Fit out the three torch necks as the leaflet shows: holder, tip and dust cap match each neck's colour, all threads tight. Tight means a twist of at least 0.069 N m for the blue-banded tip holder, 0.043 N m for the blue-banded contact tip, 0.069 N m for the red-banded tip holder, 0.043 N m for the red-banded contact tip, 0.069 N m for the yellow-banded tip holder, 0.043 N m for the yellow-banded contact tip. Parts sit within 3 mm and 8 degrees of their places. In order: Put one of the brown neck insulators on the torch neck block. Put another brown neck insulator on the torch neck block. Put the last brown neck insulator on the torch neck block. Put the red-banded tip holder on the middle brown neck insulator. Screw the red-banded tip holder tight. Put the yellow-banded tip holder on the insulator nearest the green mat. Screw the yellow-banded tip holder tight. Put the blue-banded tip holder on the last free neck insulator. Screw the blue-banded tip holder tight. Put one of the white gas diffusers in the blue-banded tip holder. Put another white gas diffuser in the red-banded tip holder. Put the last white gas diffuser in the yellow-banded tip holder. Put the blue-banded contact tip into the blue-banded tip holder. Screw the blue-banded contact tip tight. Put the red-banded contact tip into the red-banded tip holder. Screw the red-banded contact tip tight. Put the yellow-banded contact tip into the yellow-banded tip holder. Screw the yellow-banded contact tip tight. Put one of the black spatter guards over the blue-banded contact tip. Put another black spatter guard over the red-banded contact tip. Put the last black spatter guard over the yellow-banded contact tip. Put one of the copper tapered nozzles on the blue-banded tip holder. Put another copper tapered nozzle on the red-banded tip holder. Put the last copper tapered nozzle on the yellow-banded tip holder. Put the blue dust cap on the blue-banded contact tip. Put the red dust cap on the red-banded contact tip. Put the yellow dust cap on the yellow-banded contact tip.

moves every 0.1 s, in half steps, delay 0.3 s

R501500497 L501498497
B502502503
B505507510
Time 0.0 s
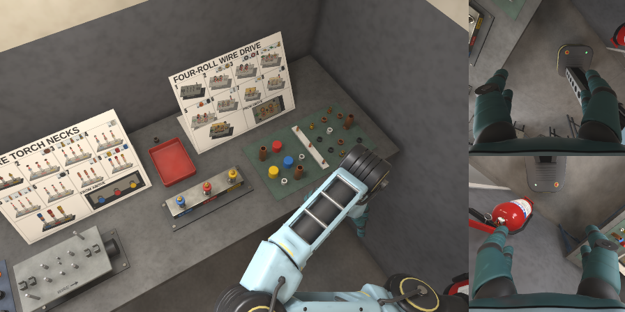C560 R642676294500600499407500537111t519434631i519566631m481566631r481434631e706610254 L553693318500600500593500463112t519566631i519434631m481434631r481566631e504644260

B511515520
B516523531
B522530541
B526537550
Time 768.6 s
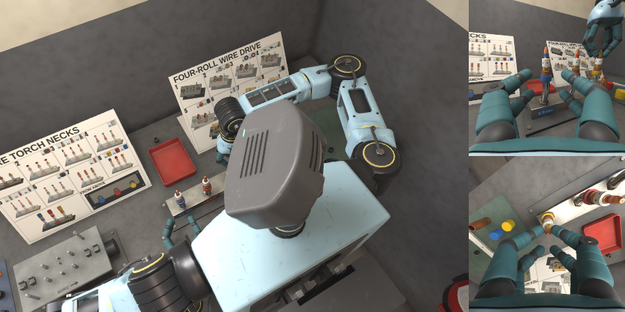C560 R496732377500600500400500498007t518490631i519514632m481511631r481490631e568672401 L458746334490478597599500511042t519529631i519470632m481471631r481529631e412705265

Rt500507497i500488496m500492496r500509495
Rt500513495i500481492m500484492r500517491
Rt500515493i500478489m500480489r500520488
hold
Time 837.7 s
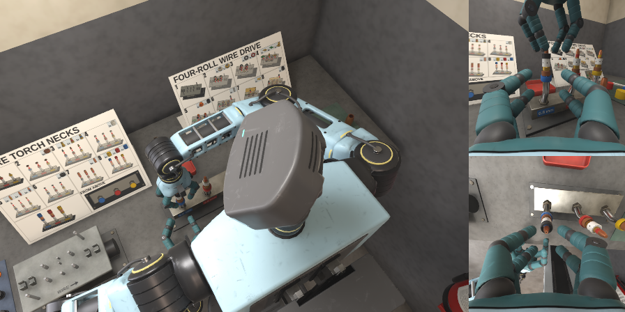C560 R459726348499600500583500556030t518477631i519523631m481523631r481477631e526677385 L458746334490478597599500511042t519529631i519470632m481471631r481529631e412705265

R609488564e604492561
R617496567e615484558
R618500568499502498500e623482551
R618498568
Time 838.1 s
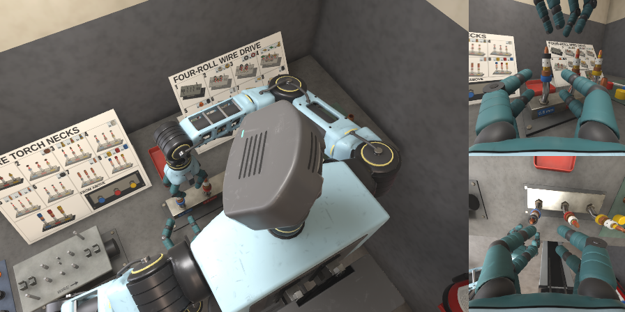C560 R468719354499600500583501556030t518477631i519523631m481523631r481477631e537675393 L458746334490478597599500511042t519529631i519470632m481471631r481529631e412705265

R618498568
R619498568m500501500
R619502568
R617510567501502497500
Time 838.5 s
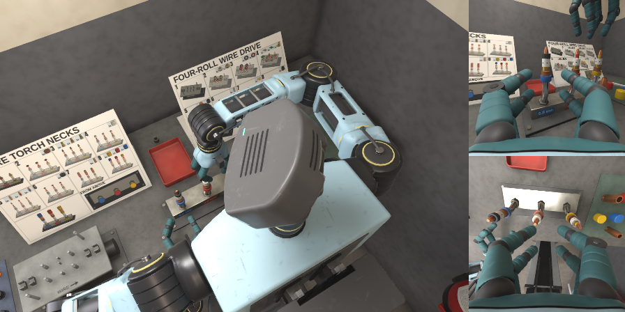C560 R487719365498600500583501556030t518477631i519523631m481523631r481477631e558673400 L458746334490478597599500511042t519529631i519470632m481471631r481529631e412705265

R614520566
R611530565
R611536565
R611538563499502498500
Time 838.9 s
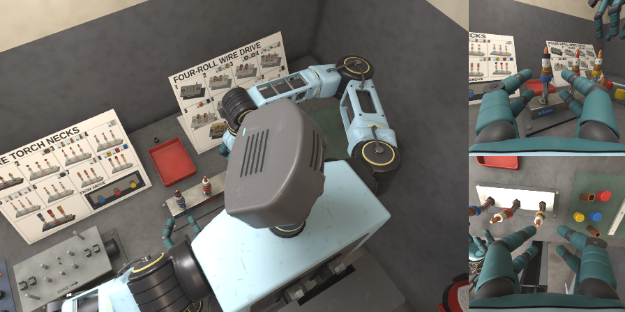C560 R505719376498600500583501555030t518477631i519523631m481523631r481477631e580673400 L458746334490478597599500511042t519529631i519470632m481471631r481529631e412705265

R609538564
R609540564
R609540564501502497500
R611540563
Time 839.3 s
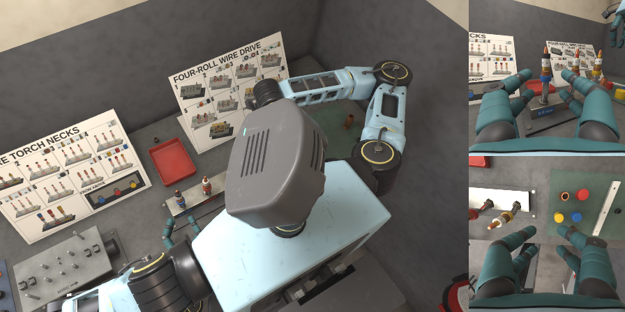C560 R525726388498600500584501554030t518477631i519523631m481523631r481477631e602673393 L458746334490478597599500511042t519529631i519470632m481471631r481529631e412705265

R612538562
R614538561
R614536561502502499500
R612536560
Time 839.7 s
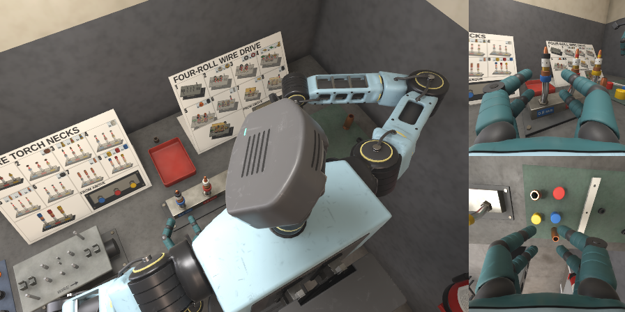C560 R540731397499600500584501554030t518477631i519523631m481523631r481477631e617670382 L458746334490478597599500511042t519529631i519470632m481471631r481529631e412705265

R608538562
R604540561
R595552557502502499500
R585566550
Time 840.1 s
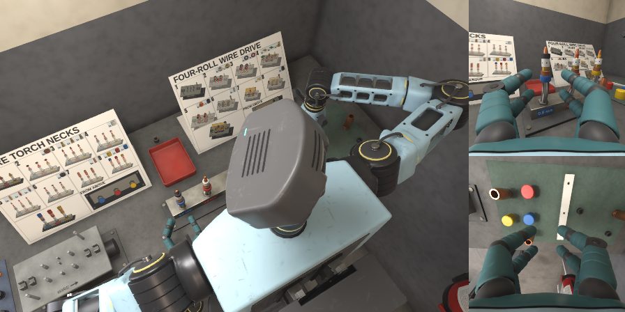C560 R560738408499600500585501553030t518477631i519523631m481523631r481477631e626666372 L458746334490478597599500511042t519529631i519470632m481471631r481529631e412705265

R562584536
R539596520
R517594508
R504582500
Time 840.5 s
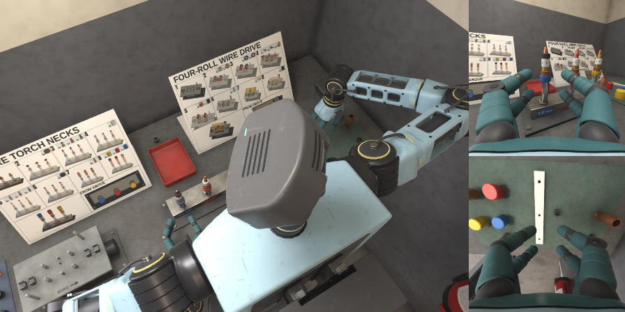C560 R573747416499600500585501552030t518477631i519523631m481523631r481477631e628666370 L458746334490478597599500511042t519529631i519470632m481471631r481529631e412705265

R500562496
R498542495
R498524496
R498512496500500500500
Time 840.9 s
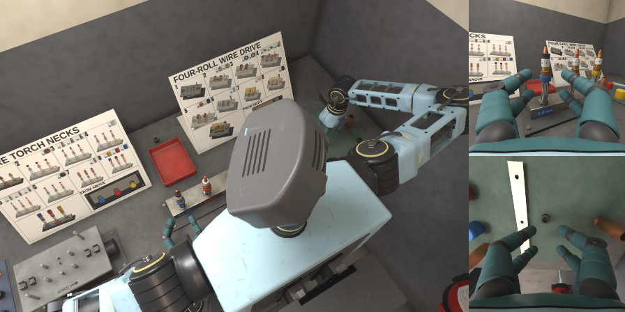C560 R577763418499600500585501552030t518477631i519523631m481523631r481477631e625669373 L458746334490478597599500511042t519529631i519470632m481471631r481529631e412705265

hold
hold
hold
hold
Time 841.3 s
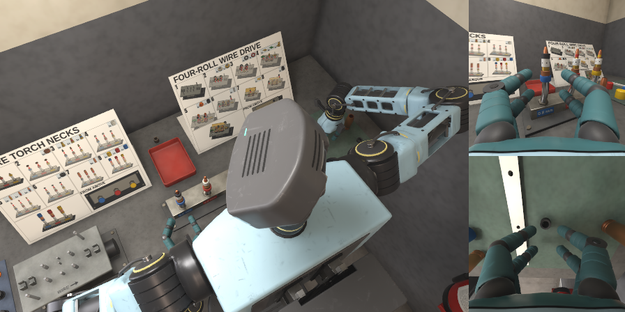C560 R577766418499600500585500552030t518477631i519523631m481523631r481477631e624670374 L458746334490478597599500511042t519529631i519470632m481471631r481529631e412705265

hold
R498498496
R497498497
hold
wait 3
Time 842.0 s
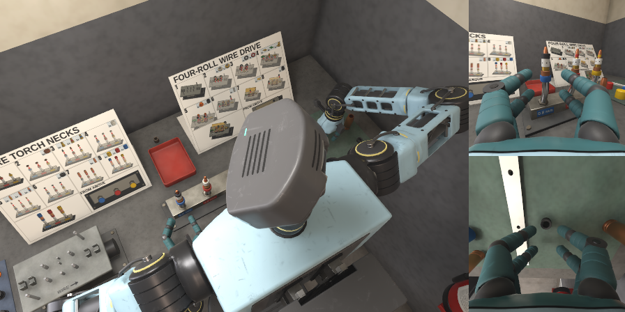C560 R576766418500600500585500552030t518477631i519523631m481523631r481477631e624670374 L458746334490478597599500511042t519529631i519470632m481471631r481529631e412705265

R498502496
R498506496
R498512495
R498514496
R498514496
R499514498
